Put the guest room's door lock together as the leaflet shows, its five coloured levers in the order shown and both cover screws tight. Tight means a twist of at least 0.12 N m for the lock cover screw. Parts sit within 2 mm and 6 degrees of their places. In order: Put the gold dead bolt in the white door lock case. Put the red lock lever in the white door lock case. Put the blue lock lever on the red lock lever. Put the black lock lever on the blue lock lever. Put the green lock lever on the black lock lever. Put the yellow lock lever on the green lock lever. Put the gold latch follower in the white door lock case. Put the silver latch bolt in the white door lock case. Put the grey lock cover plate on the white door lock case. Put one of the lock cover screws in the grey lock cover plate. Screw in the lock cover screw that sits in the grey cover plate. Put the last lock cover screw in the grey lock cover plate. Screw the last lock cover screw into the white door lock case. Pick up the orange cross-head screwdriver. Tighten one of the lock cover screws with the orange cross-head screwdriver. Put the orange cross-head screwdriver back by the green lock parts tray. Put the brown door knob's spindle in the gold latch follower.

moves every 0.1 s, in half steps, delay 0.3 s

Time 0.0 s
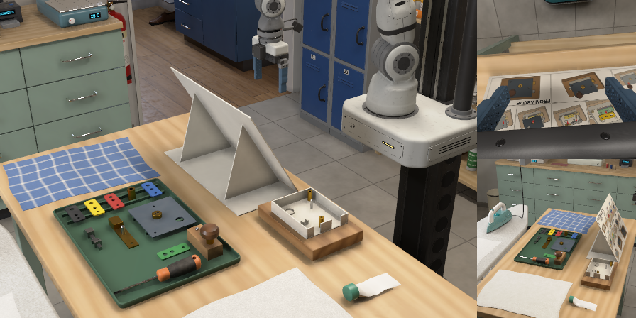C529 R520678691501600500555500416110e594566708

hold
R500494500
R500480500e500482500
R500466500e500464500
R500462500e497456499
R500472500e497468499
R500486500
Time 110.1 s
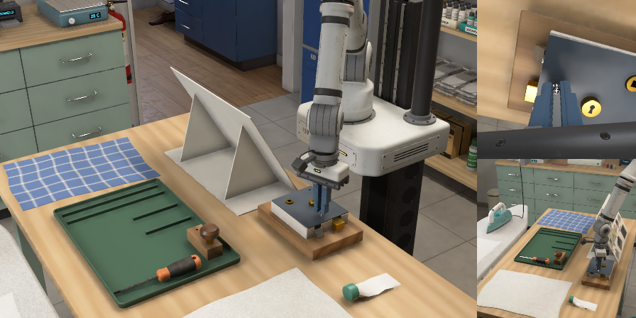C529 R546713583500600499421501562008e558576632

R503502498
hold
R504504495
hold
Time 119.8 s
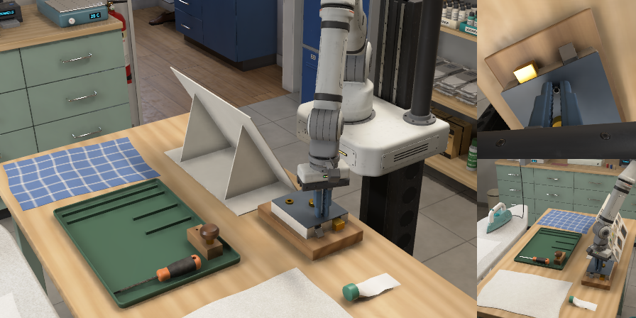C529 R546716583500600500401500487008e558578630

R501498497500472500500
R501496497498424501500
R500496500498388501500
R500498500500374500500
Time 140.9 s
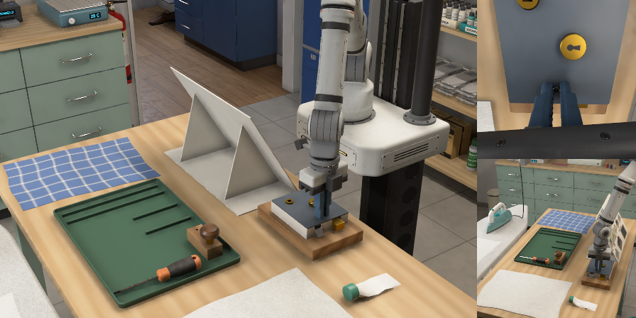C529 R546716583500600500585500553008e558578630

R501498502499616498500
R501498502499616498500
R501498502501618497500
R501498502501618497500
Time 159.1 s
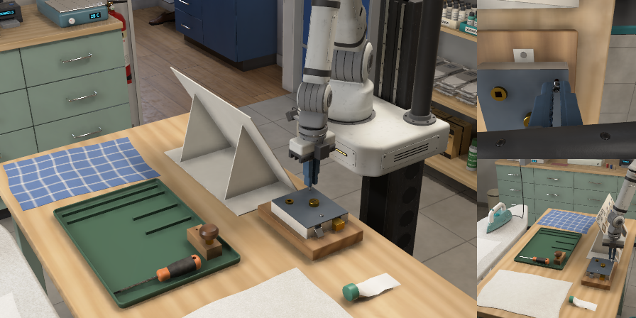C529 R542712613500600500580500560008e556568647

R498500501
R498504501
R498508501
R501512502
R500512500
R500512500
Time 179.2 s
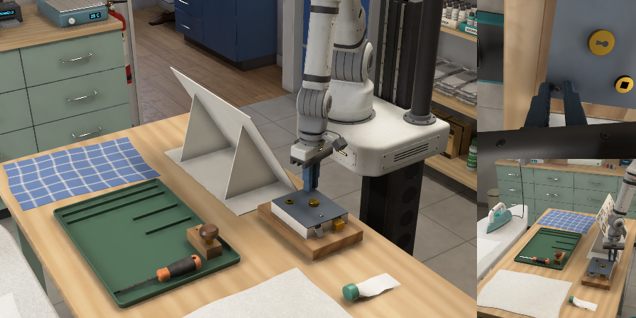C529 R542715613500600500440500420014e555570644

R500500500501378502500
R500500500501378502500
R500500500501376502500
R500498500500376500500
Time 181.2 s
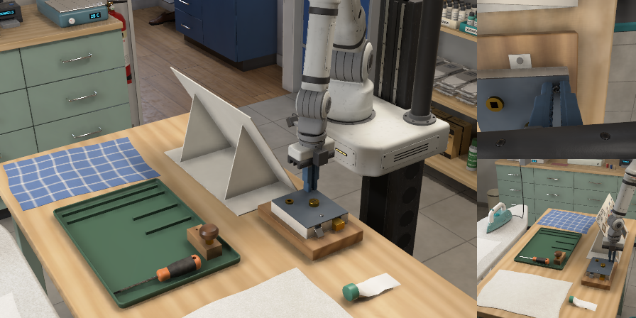C529 R542716613500600500582500557008e554570643

R501500502499622498500
R501500502499624498500
R501500502499624498500
R503500501499624498500
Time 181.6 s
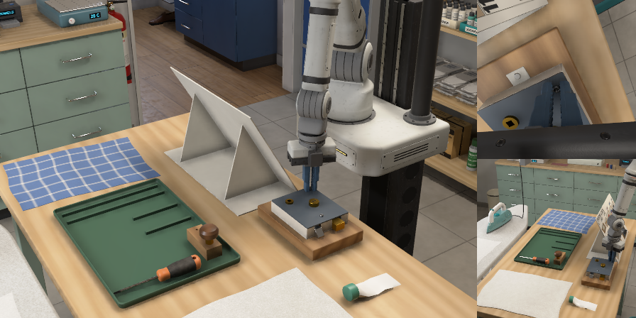C529 R542716613500600500600500508008e554570643

R503498501499624498500
R503498501501622497500
R503498501501622497500
R502498499499624498500
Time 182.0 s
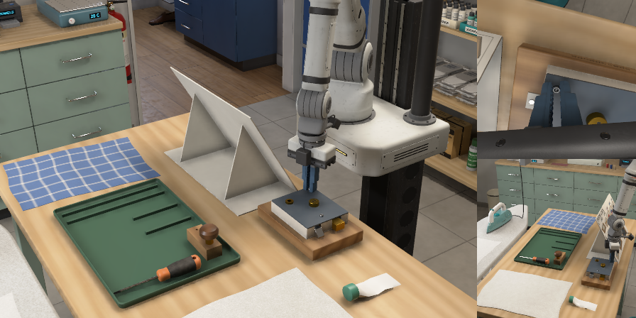C529 R542716613499600499570500429008e554570643

R502498499499624498500
R502498499499624498500
R502498499499624498500
R502498499499624498500
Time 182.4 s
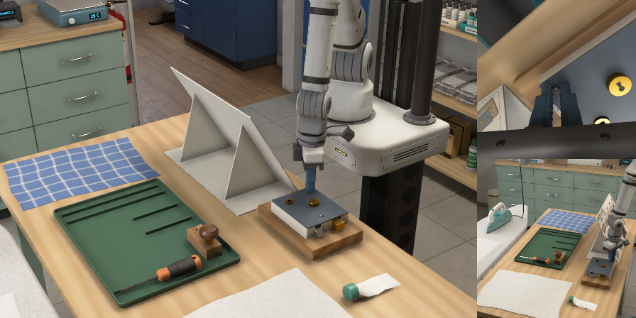C529 R542716613500600500491500400008e555570643

R502498499497624499500
R502498499499624498500
R502498499499622498500
R502498499500598500514
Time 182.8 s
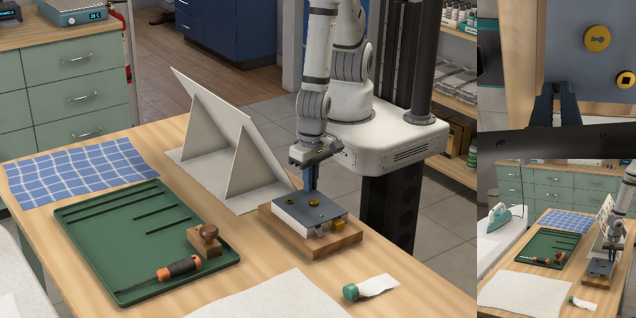C529 R542716613500600500419500442008e554570643

R502498499500552500506
hold
hold
R498498501500474500500
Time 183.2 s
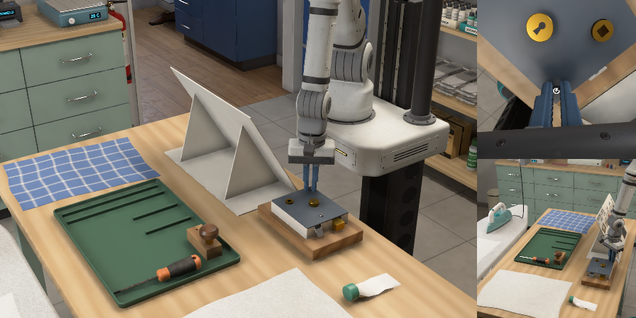C529 R542716613500600500401499513011e554570643

R500496500500428500500
R500496500501392502500
R500498500501378502500
R500498500500376500500
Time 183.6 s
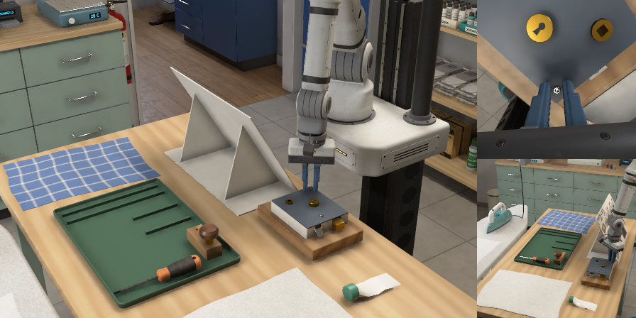C529 R542716613500600500400500503014e555570643

R500500500500378500500
R500500500500378500500
R501500502501376502500
R500498500501376502500
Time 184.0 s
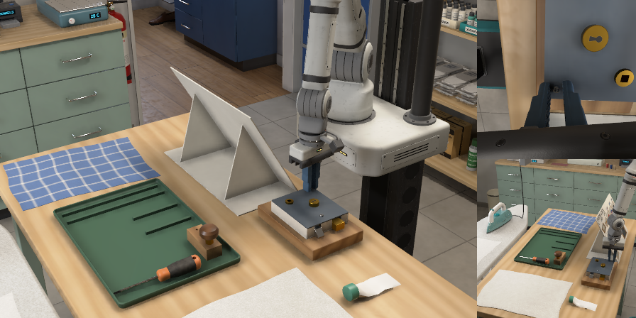C529 R542715613500600500431500427014e555570644

R500500500500378500500
R500500500500378500500
R500500500501376502500
R500498500501376502500
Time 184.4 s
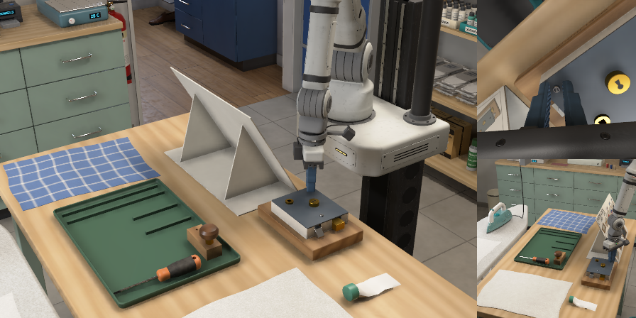C529 R542715613500600500511500401014e555570644

R500500500501378502500
R498500501500378500500
R500500500500376500500
R500500500501376502500
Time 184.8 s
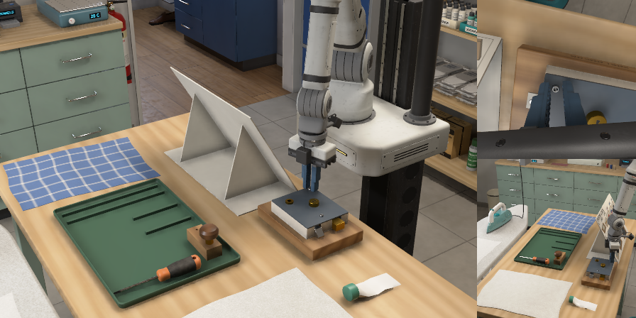C529 R542715613500600500582500443014e555570644

R500504500501376502500
R500504500501404502500
R500502500500450500500
hold
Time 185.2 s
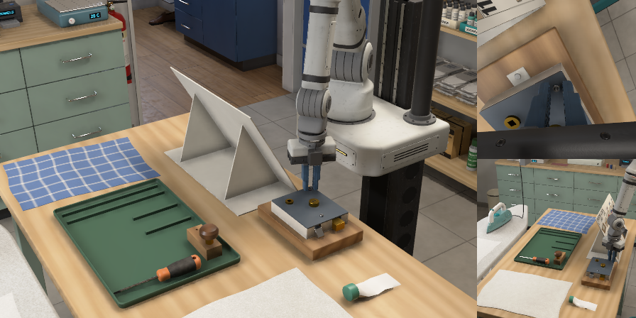C529 R542715613500600500597500526014e555570644

R501500502500498500500
hold
R500500500
R500500500500500500486
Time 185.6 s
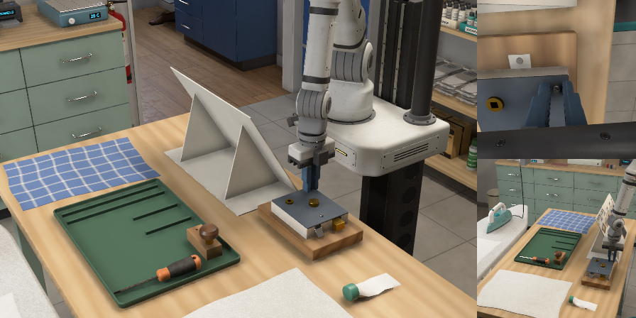C529 R542716613500600500583500556014e554570643

hold
hold
hold
R500500500500508500500
R500500500500548500500
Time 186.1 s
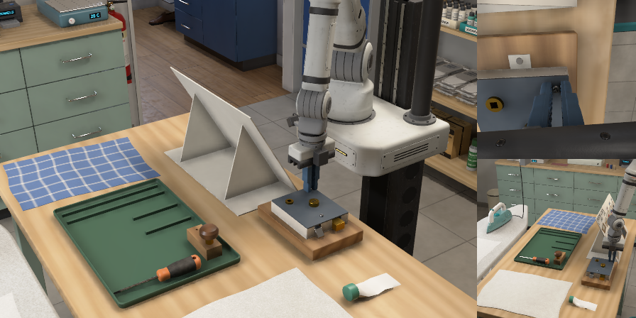C529 R542716613500600500583500556008e554570643

R500500500499592498500
R500500500499618498500
R501500502499624498500
R501500502500624500500
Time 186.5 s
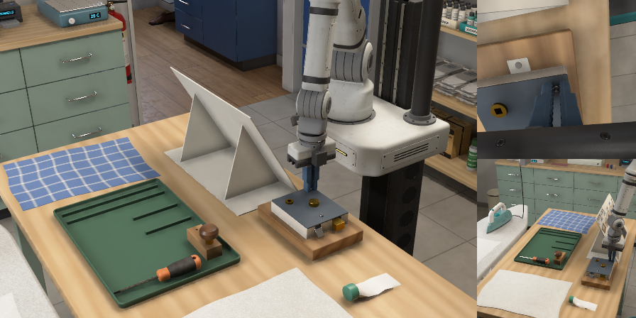C529 R542716613500600500596500528007e554570643

R501500502499624498500
R503500501499622498500
R503500501499622498500
R503500501501622497500
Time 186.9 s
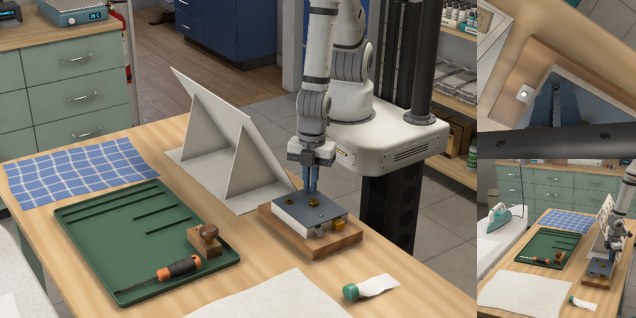C529 R542716613499600500589500454007e555570643

R503500501499624498500
R503500501499624498500
R502500499499624498500
R502500499498624497500
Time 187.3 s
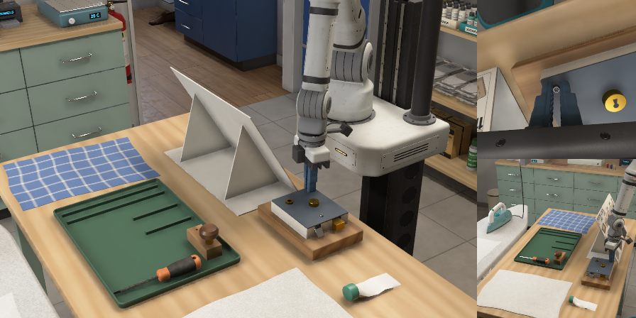C529 R542716613500600500524500403007e555570643

R502498499499624498500
R502498499499622498500
R502498499499622498500
R502498499497624499500
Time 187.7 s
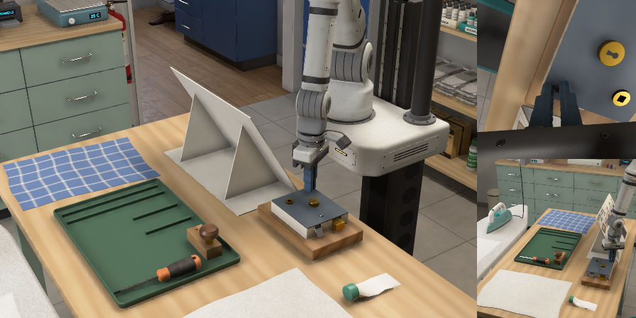C529 R542716613500600500441500419007e554570643

R502498499500616500515
R502498499500574500506
R502500499500530500500
R500500500
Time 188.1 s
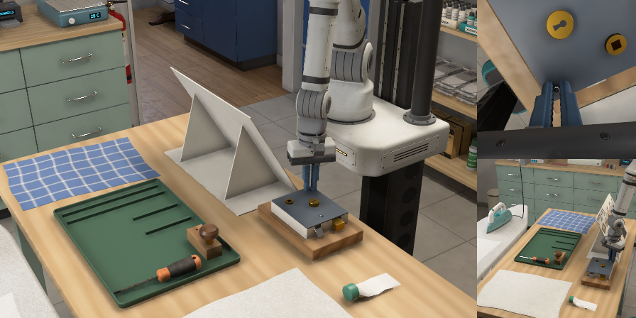C529 R542716613500600500400500492007e554570643

R500500500500492500500
R500496500500454500500
R500496500500410500500
R500496500500386500500
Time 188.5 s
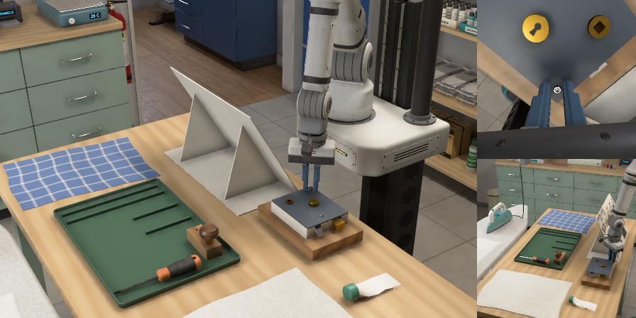C529 R542716613500600500401500515013e555570643

R500498500500382500500
R500500500501380502500
R500500500501380502500
R500500500500380500500
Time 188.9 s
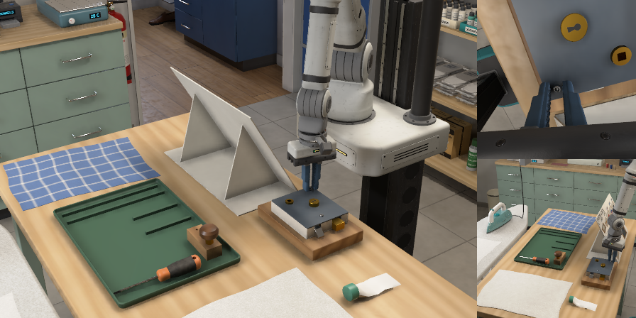C529 R542715613500600500411500455013e555570644

R500500500500382500500
R500500500501382502500
R500500500501380502500
R500498500500380500500
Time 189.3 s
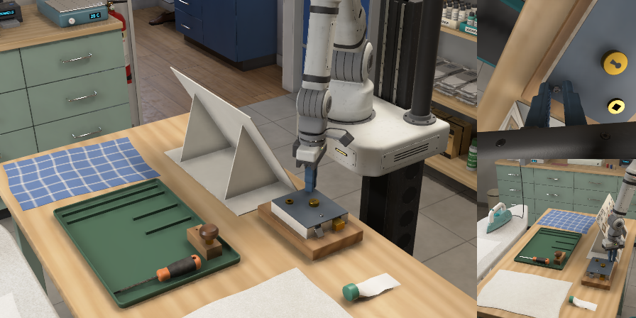C529 R542715613500600500474500403013e555570644

R498498501500380500500
R500500500501380502500
R500500500501380502500
R500500500501382502500
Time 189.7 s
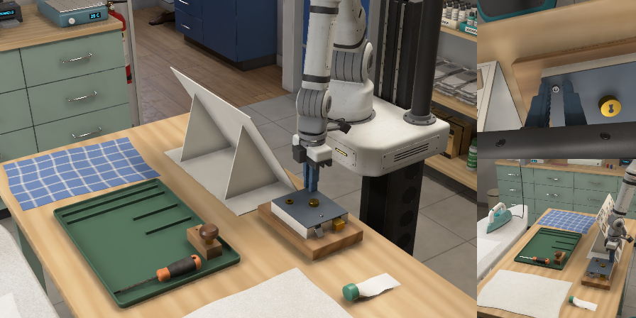C529 R542715613500600500554500416013e555570644

R500500500500382500500
R500500500500380500500
R500500500501380502500
R500502500499380503500
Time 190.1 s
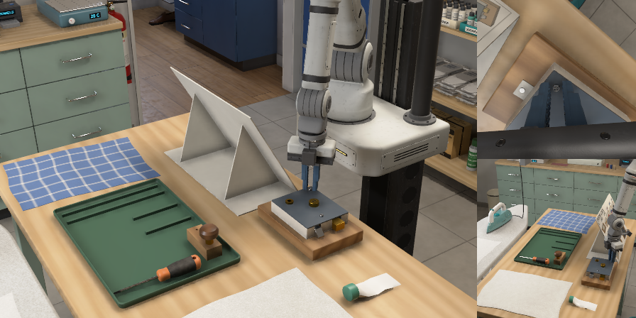C529 R542715613500600500599500484013e555570644

R501504502501388502500
R500504500500428500500
R500502500500470500500
hold
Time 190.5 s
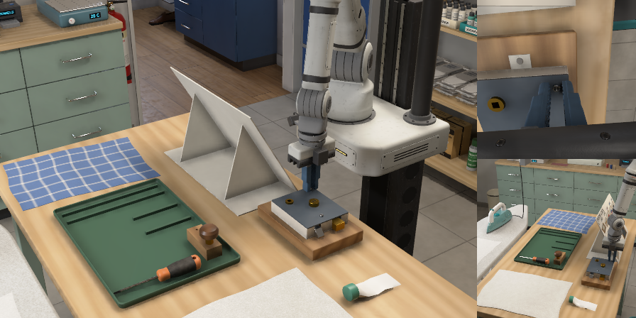C529 R542716613500600500578500563013e555570644

hold
hold
R500500500500502500487
hold
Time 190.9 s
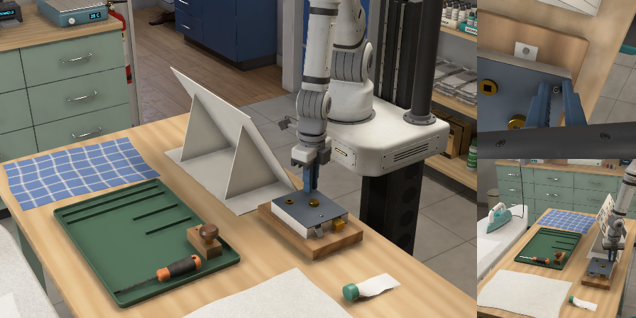C529 R542716613500600500562500579013e554570643

hold
hold
R500500500500518500500
R500500500500552500500
R500500500500580500500
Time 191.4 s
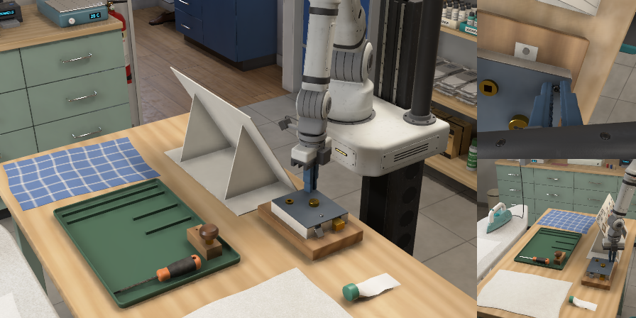C529 R542716613500600500563500578008e554570643

R500500500499592498500
R500500500499592498500
R500500500499592498500
R501500502500592500500
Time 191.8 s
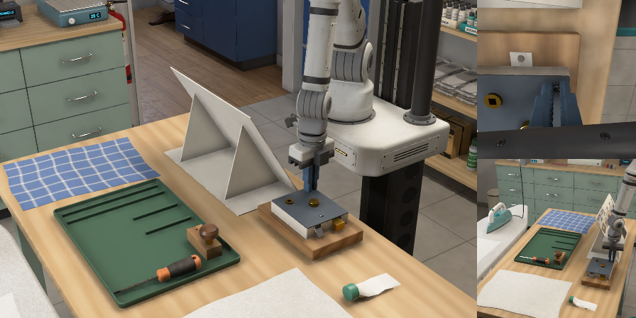C529 R542716613499600500583500555007e555570643

R501500502499592498500
R501500502499592498500
R501500502501592497500
R503500501501592497500
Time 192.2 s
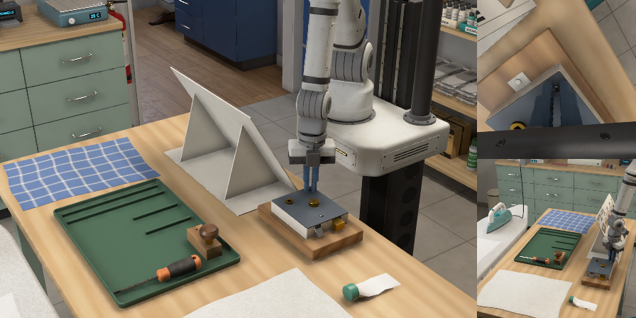C529 R542716613500600500600500494007e554570643

R503500501499592498500
R503500501500590500500
R503500501499590498500
R503500501499592498500
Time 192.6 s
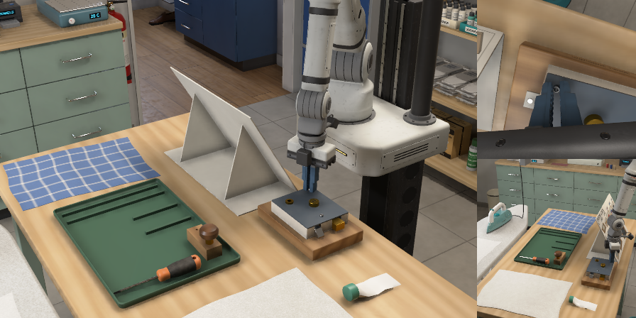C529 R542716613500600500570500429007e554570643

R503500501499592498500
R503500501499592498500
R502500499499592498500
R502500499499592498500
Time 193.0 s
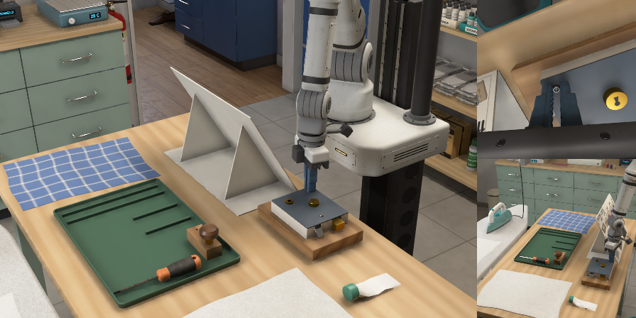C529 R542716613500600500522500402007e554570643

R502500499499592498500
R502500499499592498500
R502500499499592498500
R500500500499592498500
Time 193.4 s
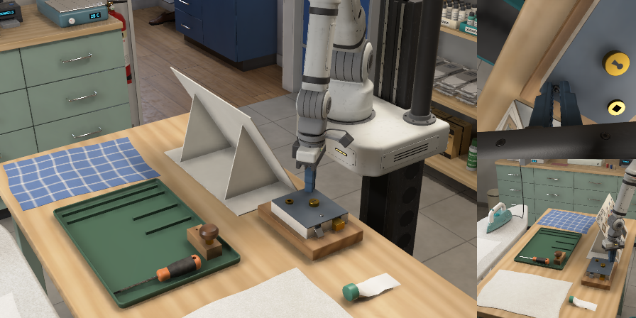C529 R542716613500600500459500409007e554570643

R500500500500592500500
R501500502500592500500
R500500500500592500500
R501500502499572498500
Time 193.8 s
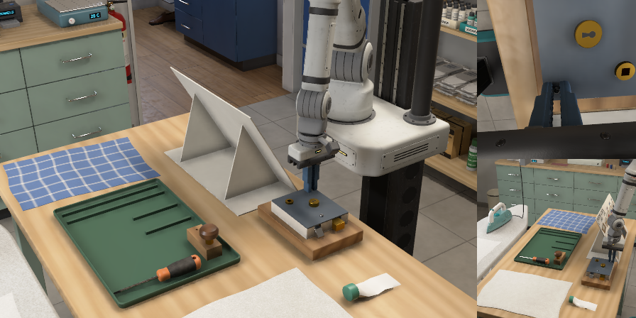C529 R542716613500600500412500452007e554570643

R501500502500538500500
hold
hold
hold
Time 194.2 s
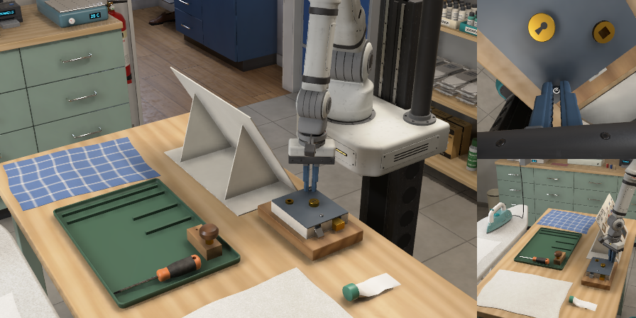C529 R542716613500600500401500510007e554570643

R503500501500500500514
R503500501500500500506
hold
hold
hold
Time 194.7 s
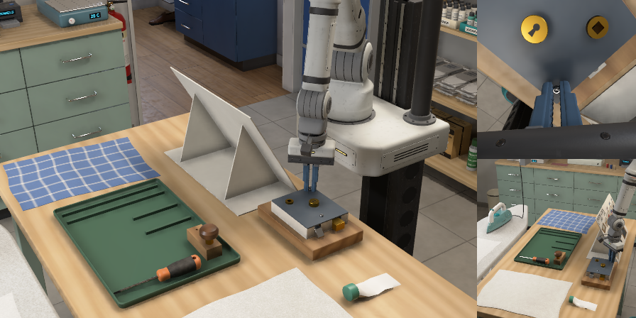C529 R542716613499600500401499516007e555570643

hold
R496488498498496501500
R494466494495492503500
R481448471491480508500
R460442438486462515500
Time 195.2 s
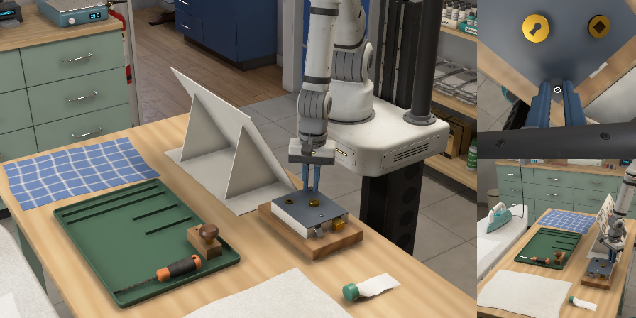C529 R542716613499600500401499515013e555570643

R437454405485444522528
R425472388490430527500
R420488387496422530500
R418496388502416531500
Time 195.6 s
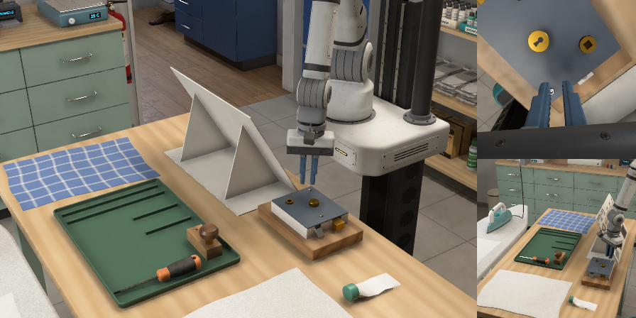C529 R538707607495600493400495501013e557566650

R413498395505416534500
R407498406507418537500
R402498417510420538500
R397498428514424540500
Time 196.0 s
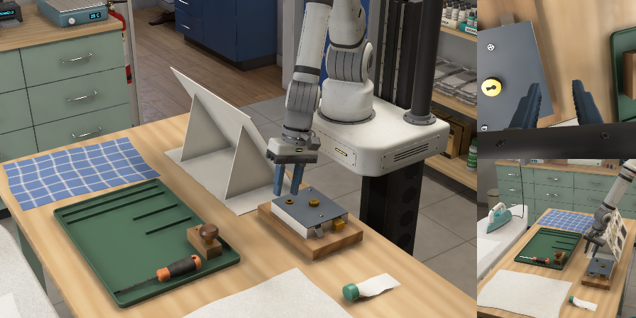C529 R523704584482597483416476451040e554570643

R387496435517426541500
R380496442519430542500
R375502449522432543500
R372512453524436542500
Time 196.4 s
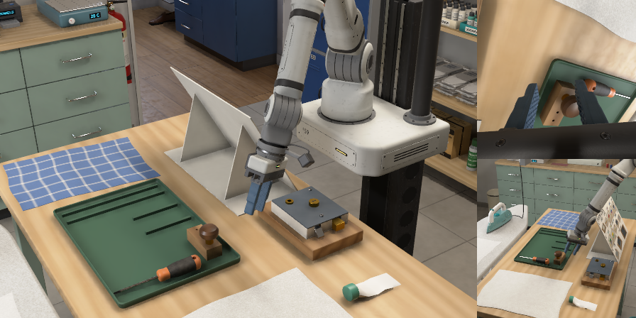C529 R503703567470592476463466414041e547578634

R379534456526442538500
R394562464527450531500
R426578475525460523500
R461572488520472514500
